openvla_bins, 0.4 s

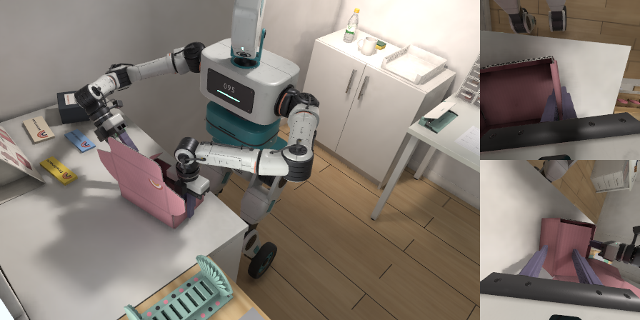R -345 14 1252, 52 82 23, 66 -21 -72, 63. L -167 167 1226, -8 75 66, 84 41 -36, 9. Base. Camera 973, 10 -74 -67

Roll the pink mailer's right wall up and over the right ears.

139 142 131 144 111 147 127 128 128 128 128 128 128 0 128 128 128
